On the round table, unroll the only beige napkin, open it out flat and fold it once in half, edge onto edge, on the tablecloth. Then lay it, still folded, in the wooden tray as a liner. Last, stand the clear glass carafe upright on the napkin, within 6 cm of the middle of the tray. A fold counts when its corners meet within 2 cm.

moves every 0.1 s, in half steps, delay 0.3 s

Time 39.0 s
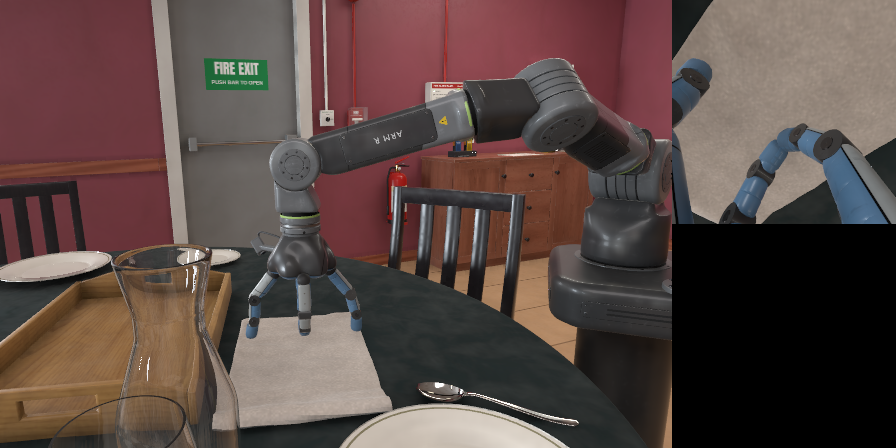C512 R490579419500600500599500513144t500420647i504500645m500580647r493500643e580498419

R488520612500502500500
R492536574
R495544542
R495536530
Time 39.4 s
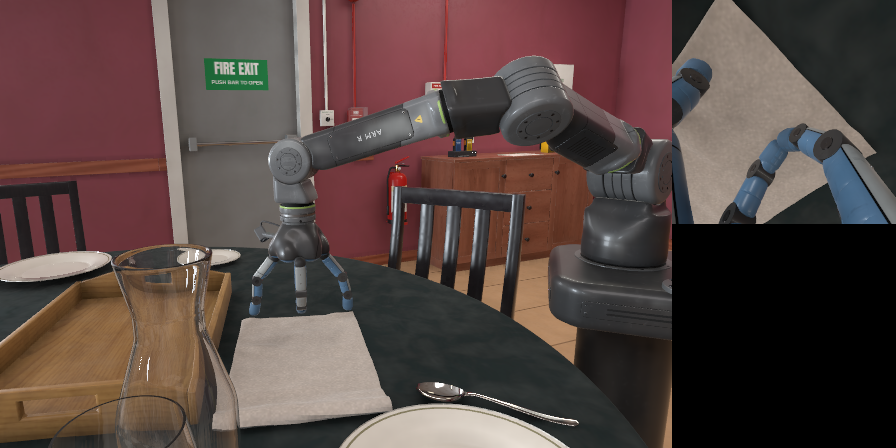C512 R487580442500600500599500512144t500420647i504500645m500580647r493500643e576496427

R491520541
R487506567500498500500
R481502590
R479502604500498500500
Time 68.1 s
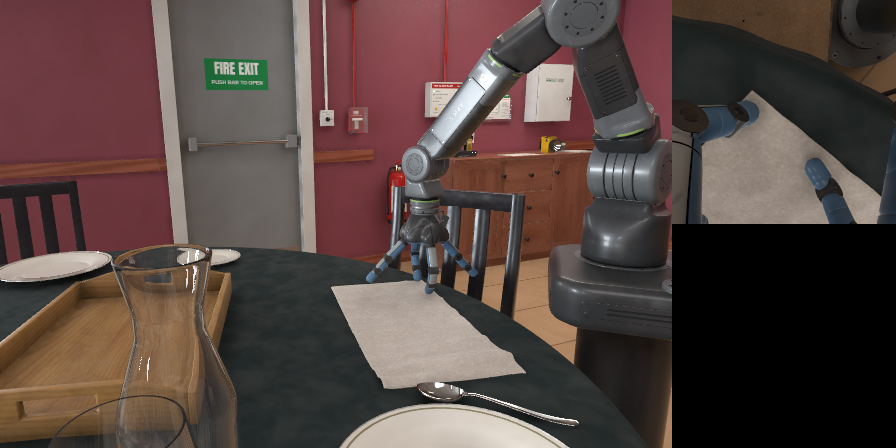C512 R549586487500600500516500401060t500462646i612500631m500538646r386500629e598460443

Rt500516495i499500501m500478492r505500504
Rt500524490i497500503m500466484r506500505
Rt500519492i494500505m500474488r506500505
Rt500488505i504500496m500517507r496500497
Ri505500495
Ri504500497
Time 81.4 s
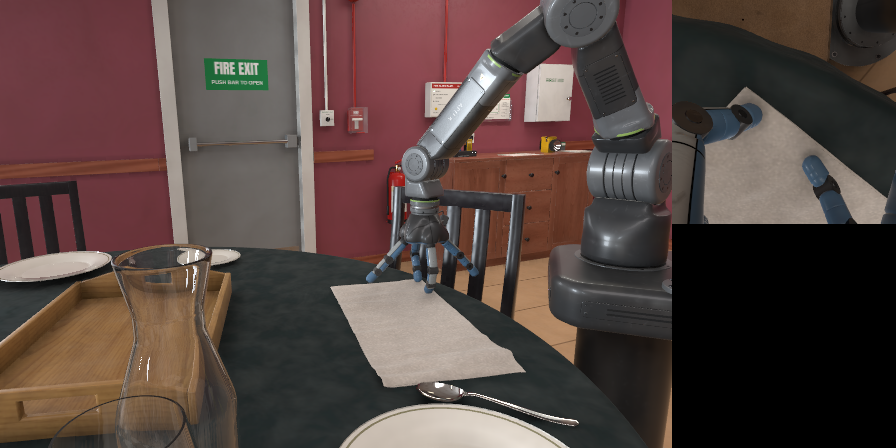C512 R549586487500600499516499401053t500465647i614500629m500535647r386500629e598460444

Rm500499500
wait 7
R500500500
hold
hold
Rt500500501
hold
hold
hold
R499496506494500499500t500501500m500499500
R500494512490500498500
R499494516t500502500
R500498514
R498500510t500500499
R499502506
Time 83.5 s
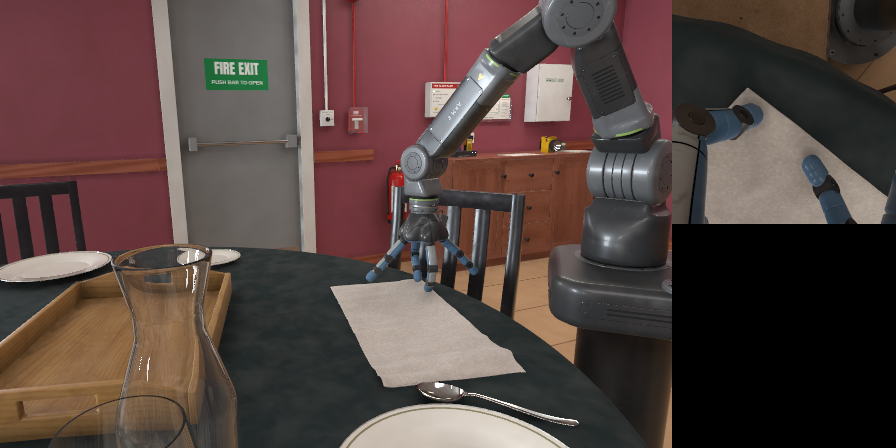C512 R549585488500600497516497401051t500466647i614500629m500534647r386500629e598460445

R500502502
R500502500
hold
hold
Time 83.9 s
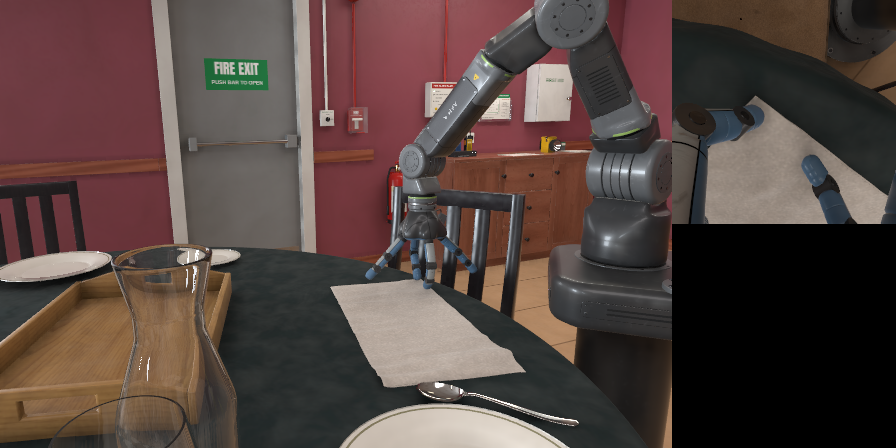C512 R548585490501600495515495401050t500467647i614500629m500533647r386500629e597460447

R500500498
R501500496
R501500494
hold
R501500496
hold
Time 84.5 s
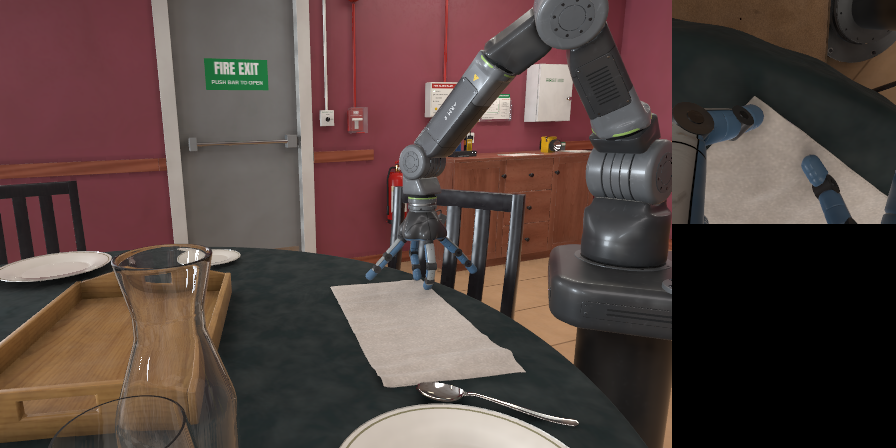C512 R549585489501600495515495401051t500467646i614500629m500533647r386500629e597460446

hold
hold
R500500498
R501502496
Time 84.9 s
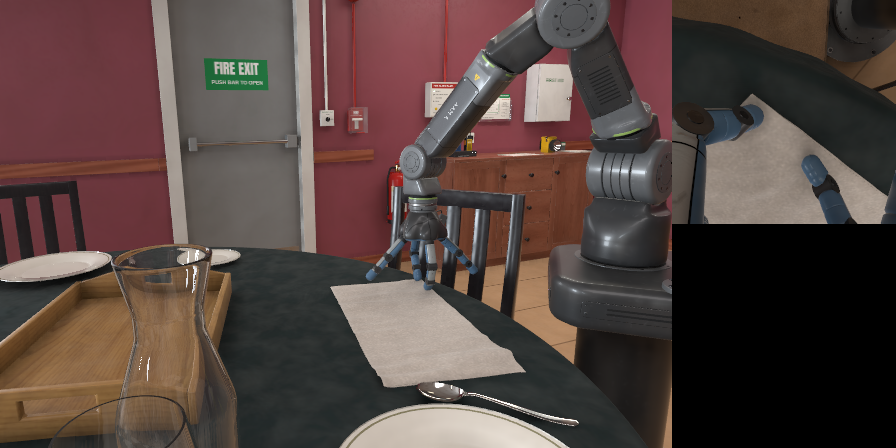C512 R549585489501600495516495401051t500467646i614500629m500533647r386500629e597460446

R501502494
hold
R501500496
hold
hold
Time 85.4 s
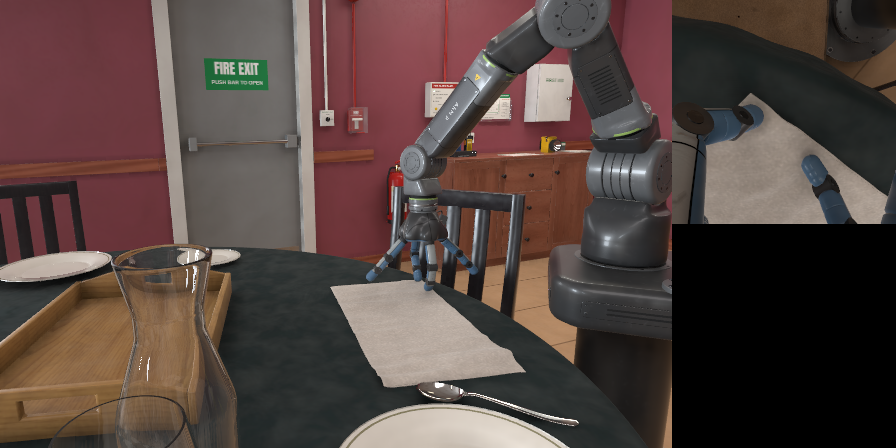C512 R549586488501600495516495401051t500467646i614500629m500533647r386500629e597460446

hold
R500490502
R500480502
R503464494500502500500
R507456479500506500500
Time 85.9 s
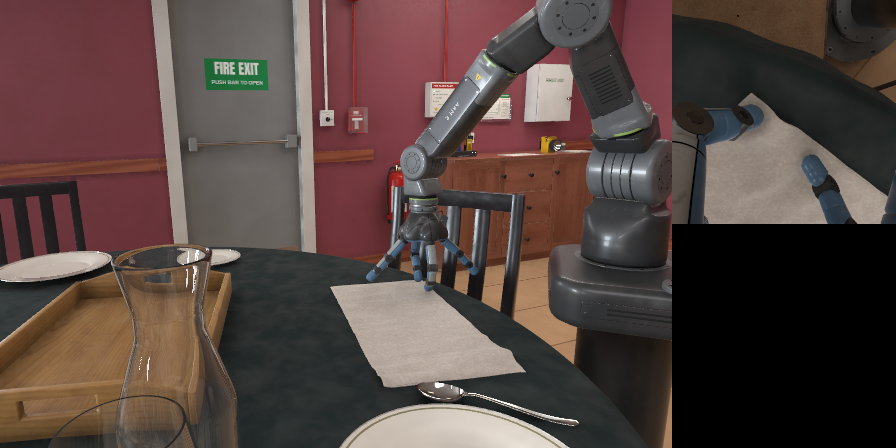C512 R549586488501600495516495401051t500467646i614500629m500533647r386500629e597460446

R519464446500516498500e560472489
R530482416500526498500
R537494393502532498500
R541500385502534498500
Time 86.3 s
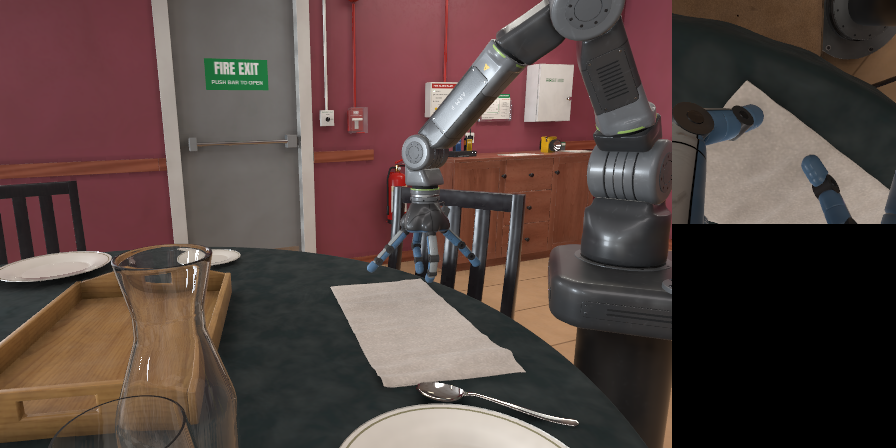C512 R549580486500600495513495401051t500467646i614500629m500533647r386500629e602458446

R541500383502536498500
R541502383502536498500
R541502383502536498500e564486490
R537502395500532498500e554486505
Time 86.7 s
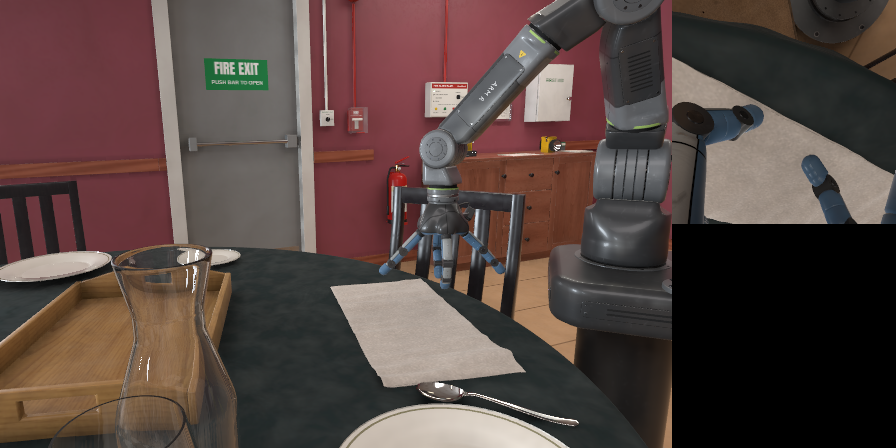C512 R556578468500600496495496400051t500467646i614500629m500533647r386500629e614453441

R525500431500522500500
R514500466
hold
hold
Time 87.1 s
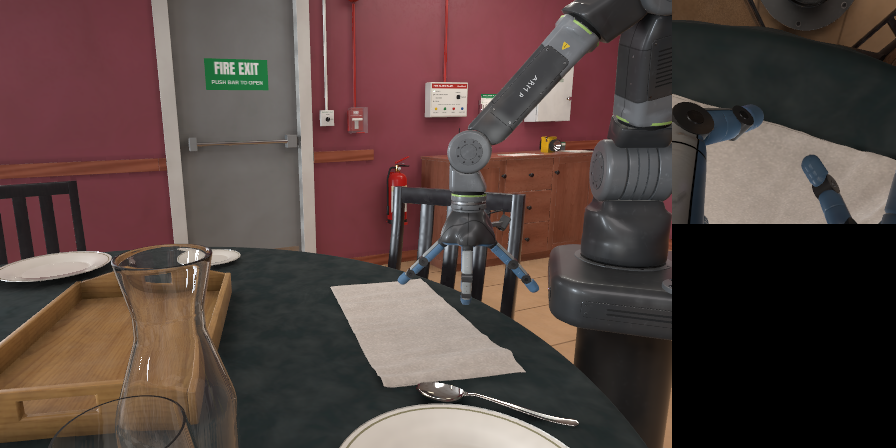C512 R562578449500600497475498403051t500467646i614500629m500533647r386500629e625451438

hold
R483500481500498500500e488502500
R464498460500496500500e475508490
R444498434502492500500e466518472
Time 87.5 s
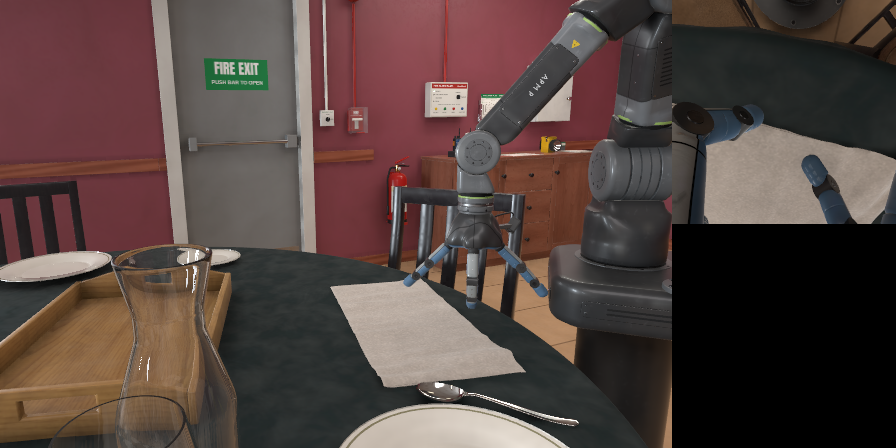C512 R563578446500600498472498404051t500467646i614500629m500533647r386500629e628451439

R438498417502492498500e463524464
R459502404504500499500e472518473
R488502397502508500500e490508486
R526502401500518500500e511494506
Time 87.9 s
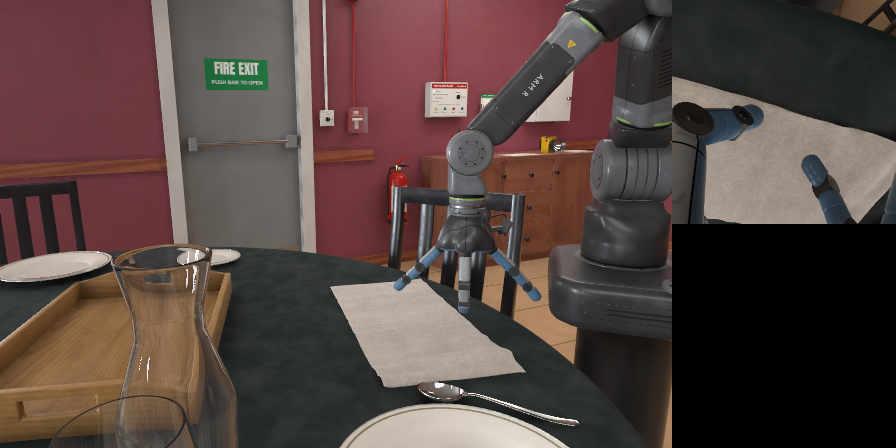C512 R557578439500600498474498403051t500467646i614500629m500533647r386500629e624452437

R553502409500524500500e524488514
R570502416500526500500e529484519
R576502417500526500500e532486515
R578502419500528500500e528488515
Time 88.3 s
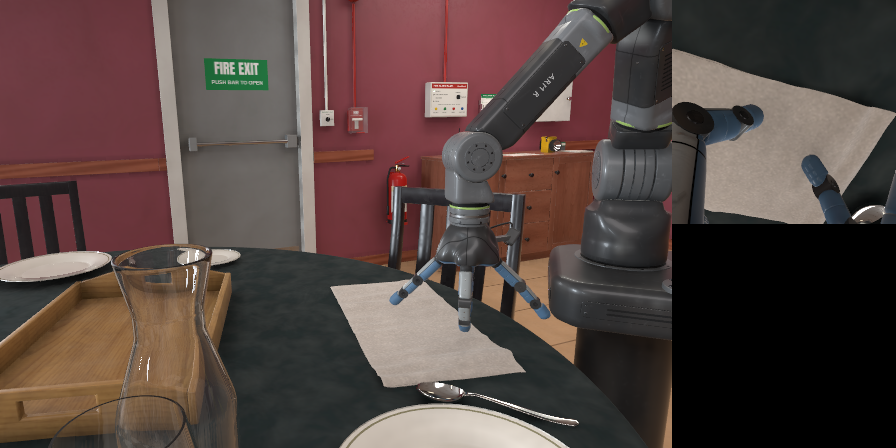C512 R556578422500600500469500405051t500467646i614500629m500533647r385500629e622454433

R575504421500528500500e521492509
R563510435500522500500e512496504
R546516453498516500500e503500496
R526514474e499502496
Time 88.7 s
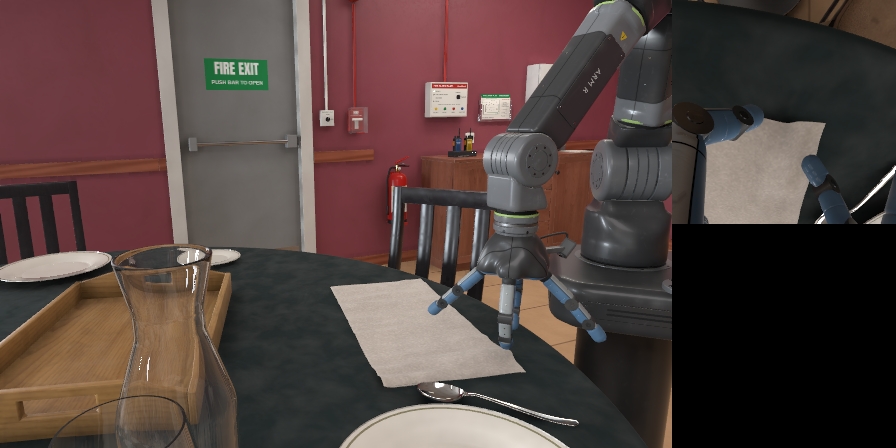C512 R569579408500600500454500411051t500467646i614500629m500533647r385500629e627452436

R512508488e496502497
R503502496500502500500
hold
hold
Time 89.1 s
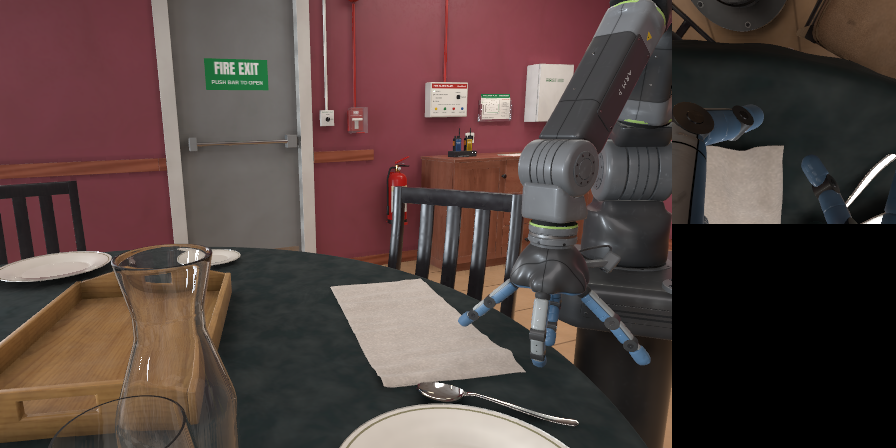C512 R576581400500600500446500416051t500467646i614500629m500533647r385500629e628452436

hold
R492498501500472500500t500504500m500495500
R486496502500444500500
R477494504500416500500t500504500m500494500e490504496
R473494504500402500500t500504500m500495500e493504493
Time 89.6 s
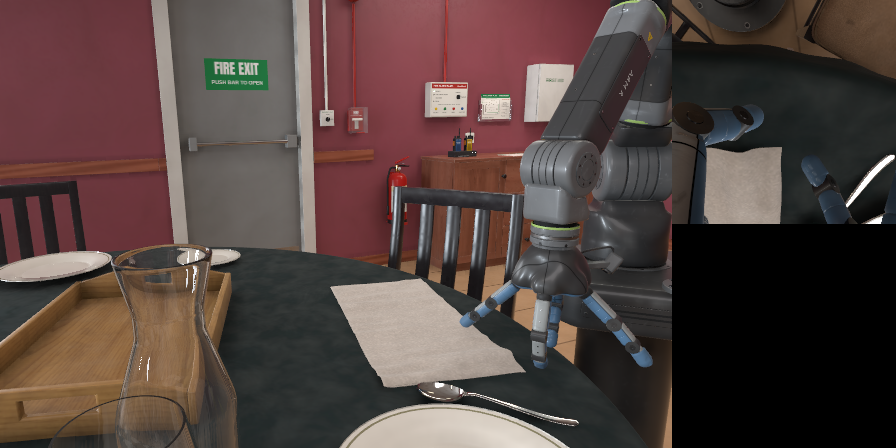C512 R577581400500600500446500416051t500467646i614500629m500533647r385500629e628452436

R471494503500396500500t500502500m500499499e494506489
R471494503500392500500t500506498i499500501m500490496r501500501e491506491
R469494505500392500500t500501500i501500500m500499500r500500499e491506492
R469494505498392502500t500504499i499500501m500493498r501500500e489504494
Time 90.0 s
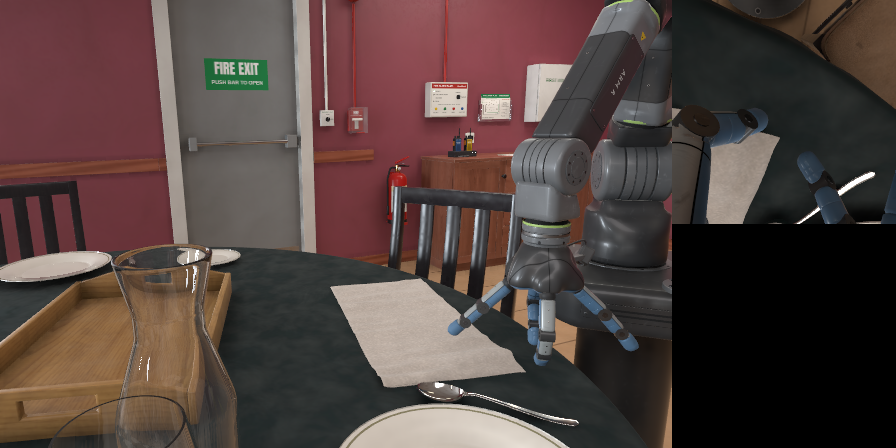C512 R573580400500600500485500401040t500472646i614500629m500527647r385500629e627452436

R473496504498392500500t500510496i495500504m500486494r503500502e491504492
R475496504500392500500t500500501i500500499m500503501r497500498e491506491
R479500503500390502500m500507503r496500496e491506491
R479504503500390502500t500494503i504500496r496500497e491506492
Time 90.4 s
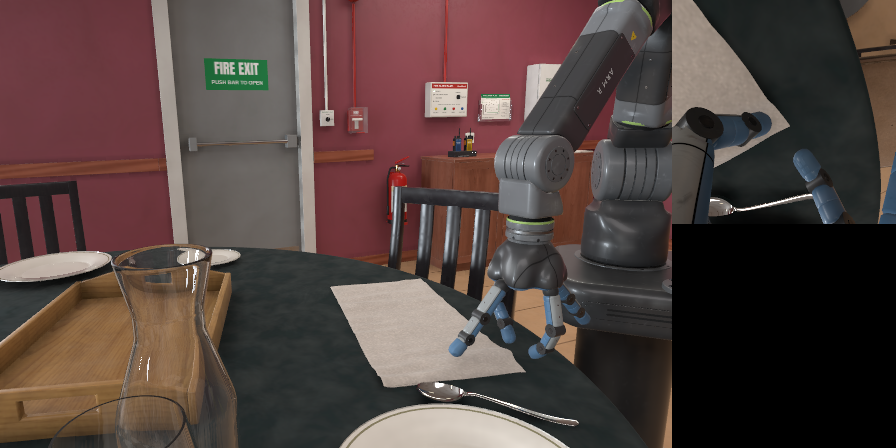C512 R568579401500600500547500412032t500475646i615500629m500523645r388500631e625453434

R482506501500392502500i504500497r496500496e489506492
R486510500500392500500e487508490
R488512500500392500500r497500497e489508490
R490512498500394500500i504500496e492508489
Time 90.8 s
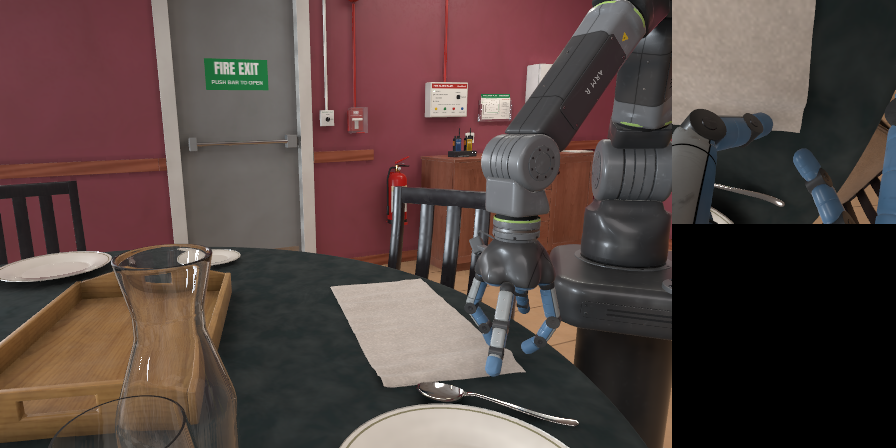C512 R564579402500600500591500458032t500476646i609500634m500524646r390500633e623454433

R490516500498410502500e490508488
R494522499498432502500i504500497e490510486
R496526501500460500500i502500498e488512484
R498526500500482500500i504500497e490512484
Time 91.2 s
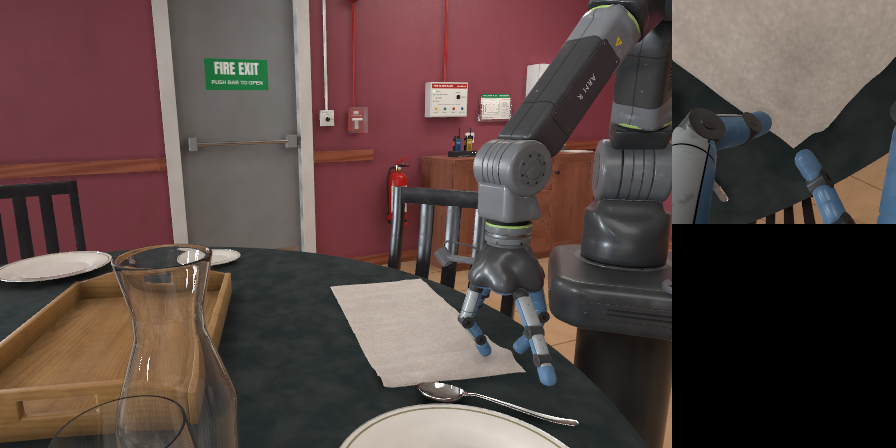C512 R562581402500600500598500521034t500475647i612500632m500525646r386500629e621455431

R498518500
R500510500i501500499
hold
Ri501500499
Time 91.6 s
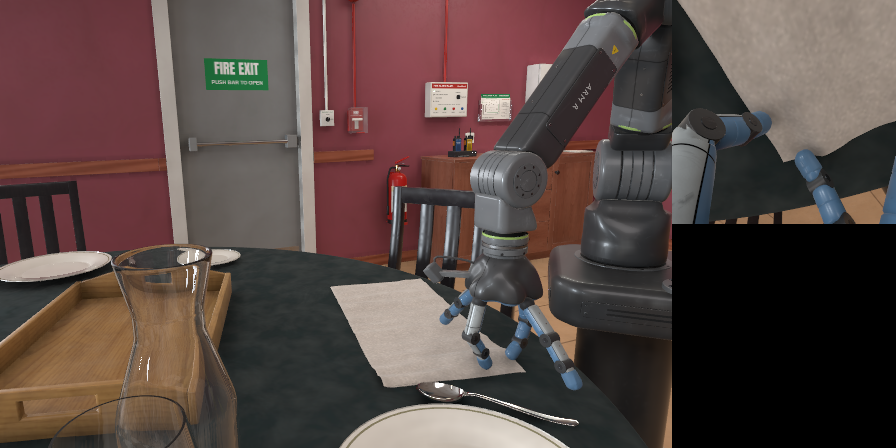C512 R561585401500600500587500550034t500475647i614500630m500525646r386500629e620457428

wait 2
Rt500505500m500495500
hold
Rt500505500
Rt500505500m500495500
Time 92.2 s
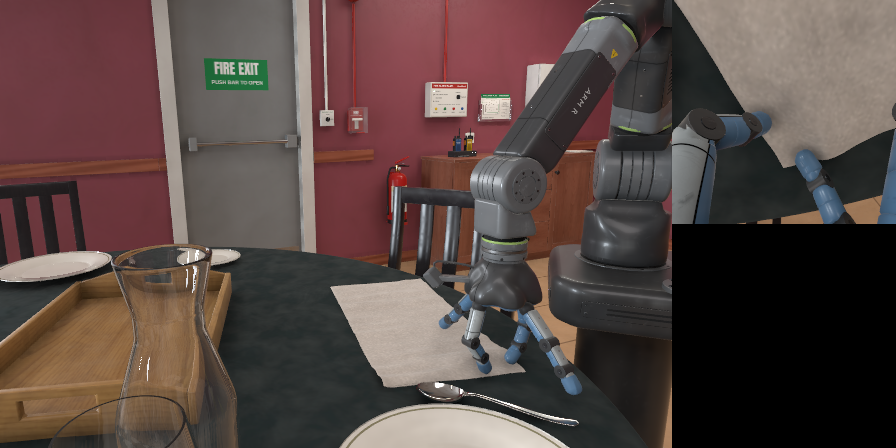C512 R561586401500600499586500550034t500475647i613500631m500525646r386500629e619458428

Rt500505500m500495500
Rt500505500m500495500
Rt500505500m500495500
Rt500505500m500495500
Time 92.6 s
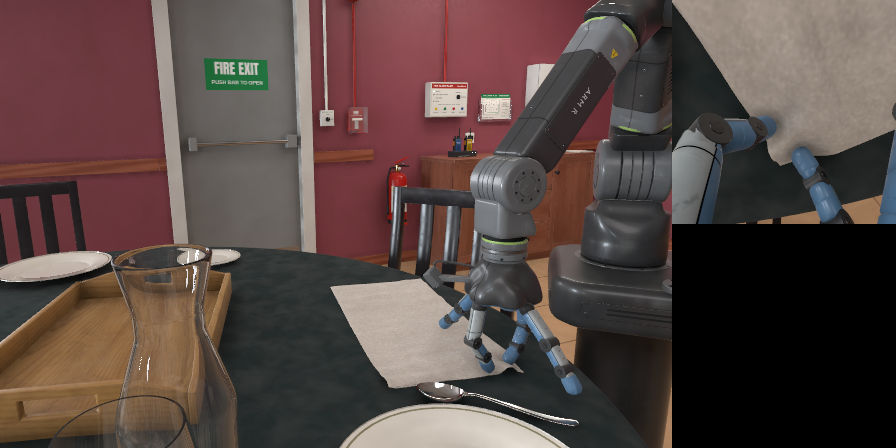C512 R561586401500600499586500550023t500481647i613500631m500520647r386500629e619458428

Rt500505500m500495500
Rt500505500m500495500
Rt500505500m500495500
Rt500505500m500495500
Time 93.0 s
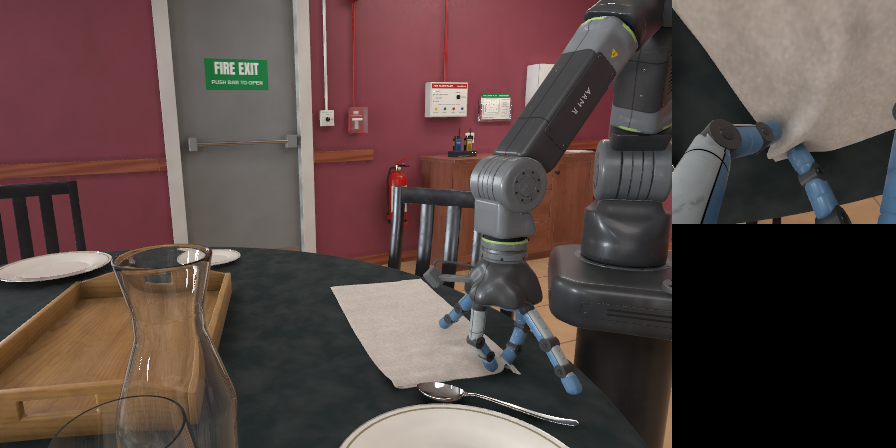C512 R561586401500600500586500550011t500487647i613500631m500514647r386500629e619458428

Rt500506500m500494500
Rt500506499m500494499
Rt500507496i501500499m500491495
Rt500518489i499500501m500475485r504500504
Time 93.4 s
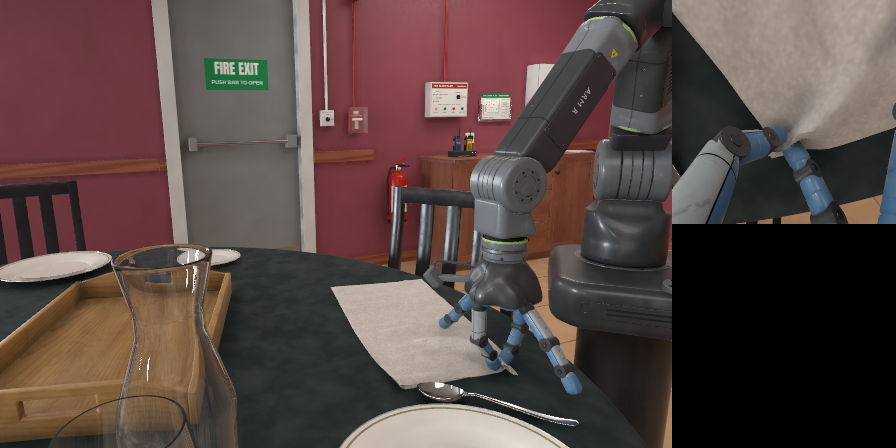C512 R561586401500600499586500550001t500493647i613500631m500509647r386500629e619458428

R500502500t500527481i496500503m500464472r506500505
R500488500t500530478i493500505m500460467r506500505
R500472502i493500505r506500505
R495456503i493500505m500461468r506500505
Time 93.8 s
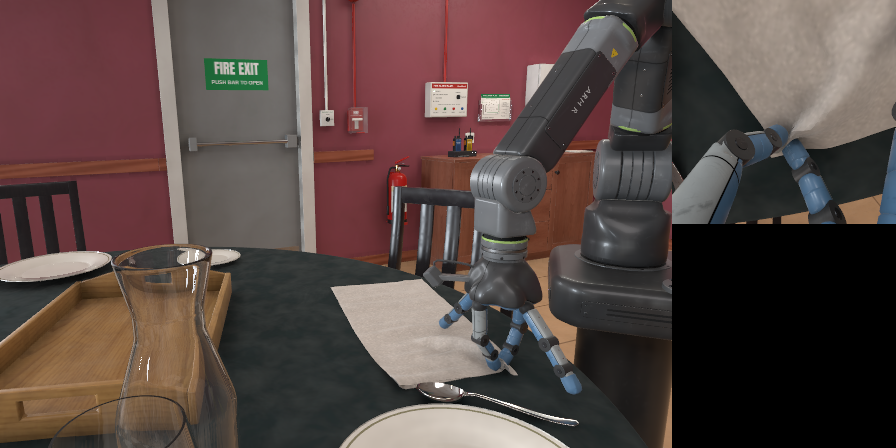C512 R561586401500600499586500550000t500493648i612500632m500509648r387500630e619458428

R489446508i493500504r507500505
R480440511i493500504
R473438516i493500504e515488519
R471442516i493500504r505500503e514490512
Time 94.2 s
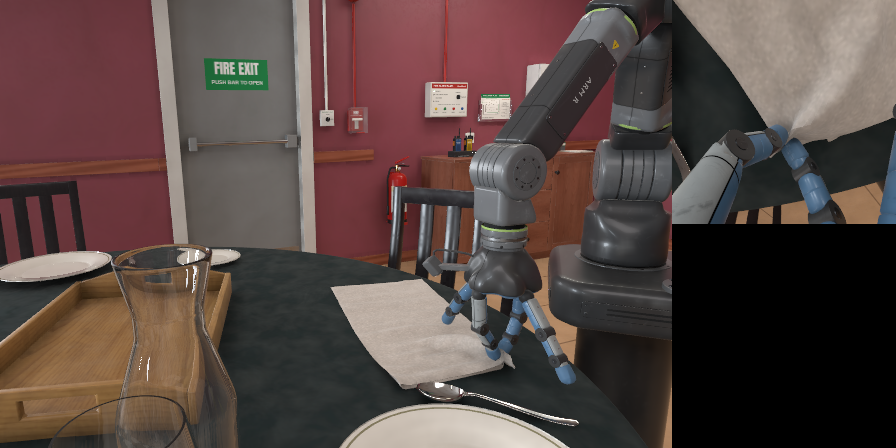C512 R560581402500600499587500550000t500493648i604500638m500508648r394500637e621456430

R475450514i493500504r505500503e513494506
R484468510i493500503r505500503e508496503
Rr504500502
R498496502
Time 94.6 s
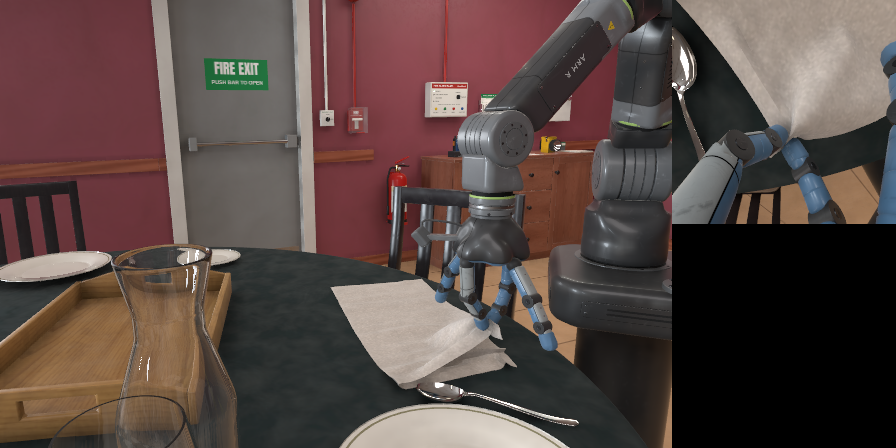C512 R556570404500600499587500550000t500493648i595500643m500508648r400500641e623454434

Rr502500501
Rr503500501
hold
R490492500
R473478502r503500501
R457464503
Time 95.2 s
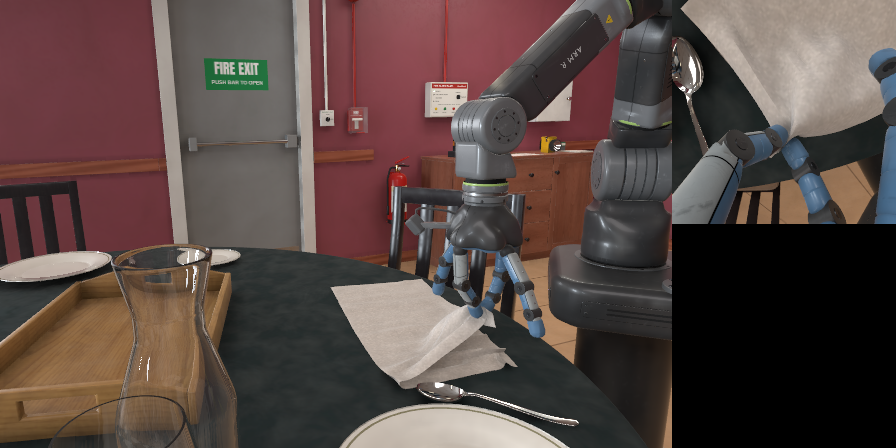C512 R555567405500600500587500550000t500493648i589500645m500508648r407500644e624453434

R444456505
R436456506e481514481
R432458507e479522468
R428464507e477530454
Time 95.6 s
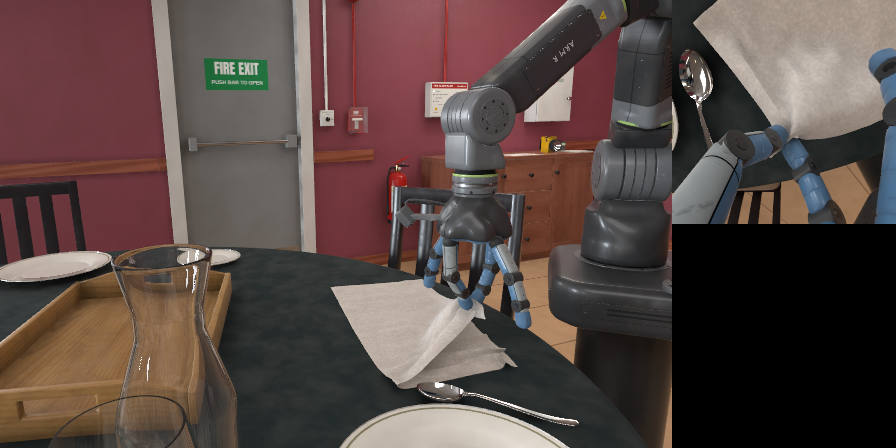C512 R550563406500600500587500550000t500493648i589500645m500508648r410500645e623453434

R426470508e472538449
R426476508e465540452
R432480509e461536465
R446486508
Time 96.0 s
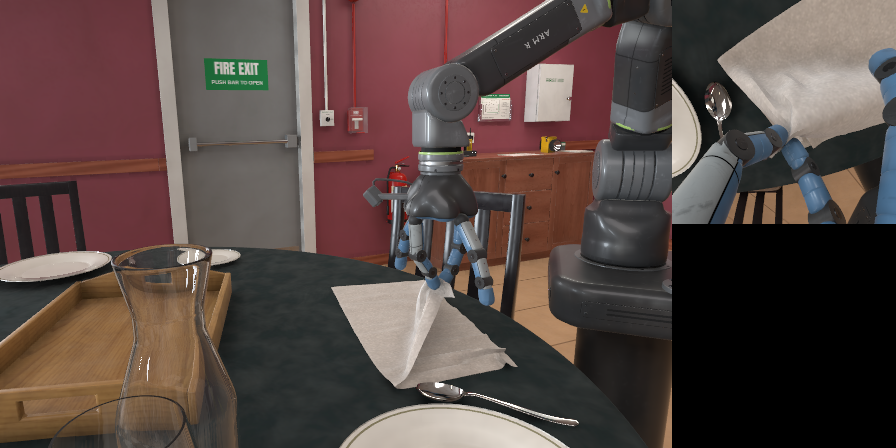C512 R538556407500600500587500550000t500493648i589500645m500508648r410500645e620457430

hold
R488498502
hold
hold
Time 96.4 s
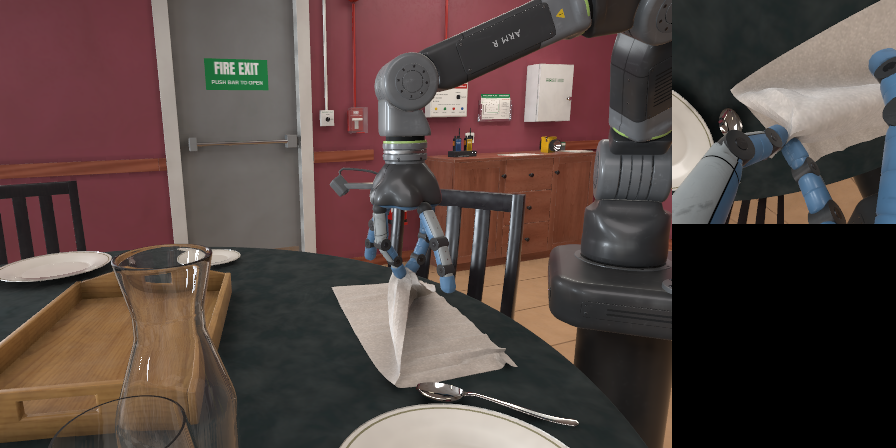C512 R527553408500600500587500550000t500493648i589500645m500508648r410500645e614463423

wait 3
R481506507500486500500
R459510514500474500500
R440516521500462500500
R432518521500456500500
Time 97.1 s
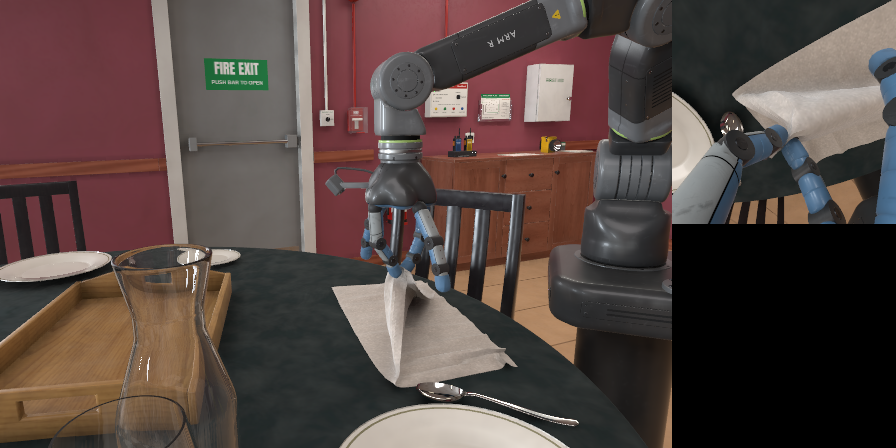C512 R526553408500600500587500550000t500493648i589500645m500508648r410500645e612464423

R431524523500454502500
R433530524498452502500e439542500
R436538522498452502500e442548495
R438546522500452500500
